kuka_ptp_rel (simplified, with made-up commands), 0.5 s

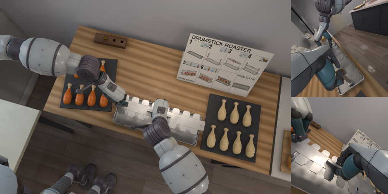R joints 83 77 -71 134 49 -67 55, 573 -291 178, 4 -3 -100, 99 13 4, 6, tips 21 45 152, 33 71 154, 10 71 154. L joints 115 35 -105 113 110 -40 -22, 542 -81 177, -10 -5 -99, 0 100 -5, 3, tips 25 -41 133, 27 -72 134, 9 -56 78. Torso joints 507. Base. Camera 345 -316 1216, 26 11 -96, 40 -92 0

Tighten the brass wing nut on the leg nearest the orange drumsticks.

R: PTP_REL {A1 0.01, A2 -0.04, A3 0.00, A4 -0.06, A5 0.02, A6 -0.01, A7 -0.03}
R: GRIP(0.0)
L: PTP_REL {A1 3.52, A2 0.19, A3 -2.02, A4 2.90, A5 -6.41, A6 0.40, A7 4.85}
L: GRIP(30.0)
L: SET_thumb({thumb_x -1.9, thumb_y 17.1, thumb_z 3.7})
L: SET_index({index_x -3.4, index_y -19.1, index_z 1.8})
L: SET_middle({middle_x 0.0, middle_y 1.4, middle_z 13.6})
